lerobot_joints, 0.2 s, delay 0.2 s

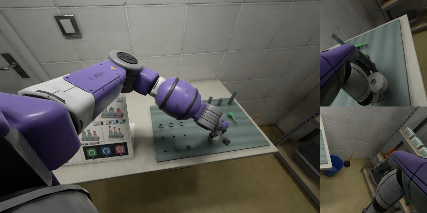R joints 95 84 -39 109 -96 89 -157, 439 -400 408, 0 0 -100, 100 0 0, 96, tips 15 -12 123, 21 106 124, 4 106 125, -13 107 122. L joints 100 31 -109 100 35 -52 76, 520 35 57, 0 0 -100, -95 32 0, 36, tips 15 -21 124, 24 -72 125, 7 -71 125, -10 -40 59. Torso joints 468. Base. Head 37 46. Camera 133 49 558, 56 42 -72, 60 -80 0
{"right_j1.pos": 95.0, "right_j2.pos": 83.7, "right_j3.pos": -39.3, "right_j4.pos": 109.1, "right_j5.pos": -95.7, "right_j6.pos": 89.2, "right_j7.pos": -156.9, "right_grip.pos": 100, "right_thumb_x.pos": 15.0, "right_thumb_y.pos": -12.0, "right_thumb_z.pos": 123.1, "right_index_x.pos": 21.1, "right_index_y.pos": 105.7, "right_index_z.pos": 124.2, "right_middle_x.pos": 4.0, "right_middle_y.pos": 106.2, "right_middle_z.pos": 125.3, "right_ring_x.pos": -12.5, "right_ring_y.pos": 106.7, "right_ring_z.pos": 121.6, "left_j1.pos": 99.6, "left_j2.pos": 30.8, "left_j3.pos": -108.9, "left_j4.pos": 100.1, "left_j5.pos": 35.3, "left_j6.pos": -52.0, "left_j7.pos": 76.3, "left_grip.pos": 37, "left_thumb_x.pos": 14.9, "left_thumb_y.pos": -20.9, "left_thumb_z.pos": 124.2, "left_index_x.pos": 23.8, "left_index_y.pos": -71.7, "left_index_z.pos": 125.3, "left_middle_x.pos": 6.5, "left_middle_y.pos": -71.5, "left_middle_z.pos": 125.0, "left_ring_x.pos": -9.7, "left_ring_y.pos": -40.3, "left_ring_z.pos": 59.1, "t1.pos": 467.9, "forward.pos": 0.0, "left.pos": 0.0, "turn_left.pos": 0.0, "pan.pos": 37.1, "tilt.pos": 45.6}

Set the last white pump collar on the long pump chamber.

{"right_j1.pos": 94.8, "right_j2.pos": 83.8, "right_j3.pos": -39.4, "right_j4.pos": 109.2, "right_j5.pos": -95.7, "right_j6.pos": 88.9, "right_j7.pos": -156.9, "right_grip.pos": 100, "right_thumb_x.pos": 14.9, "right_thumb_y.pos": -11.9, "right_thumb_z.pos": 123.1, "right_index_x.pos": 21.1, "right_index_y.pos": 105.6, "right_index_z.pos": 124.2, "right_middle_x.pos": 3.9, "right_middle_y.pos": 106.2, "right_middle_z.pos": 125.3, "right_ring_x.pos": -12.6, "right_ring_y.pos": 106.7, "right_ring_z.pos": 121.6, "left_j1.pos": 102.2, "left_j2.pos": 31.2, "left_j3.pos": -109.3, "left_j4.pos": 102.0, "left_j5.pos": 37.6, "left_j6.pos": -52.8, "left_j7.pos": 76.1, "left_grip.pos": 22, "left_thumb_x.pos": 16.0, "left_thumb_y.pos": -35.4, "left_thumb_z.pos": 121.1, "left_index_x.pos": 22.8, "left_index_y.pos": -63.9, "left_index_z.pos": 123.9, "left_middle_x.pos": 6.4, "left_middle_y.pos": -64.8, "left_middle_z.pos": 123.0, "left_ring_x.pos": -9.8, "left_ring_y.pos": -41.7, "left_ring_z.pos": 56.9, "t1.pos": 468.8, "forward.pos": -0.1, "left.pos": 0.1, "turn_left.pos": 0.0, "pan.pos": 37.1, "tilt.pos": 45.6}
